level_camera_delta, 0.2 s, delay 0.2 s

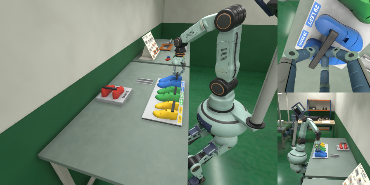R 297 486 1029, 1 100 0, -96 1 29, 12, tips 0 -19 146, 8 8 143, -8 8 143. Base. Camera 598, -1 54 84, 100 1 0

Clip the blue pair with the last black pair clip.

R500509499500500500488t500510496i496494497m504494497 B500500500
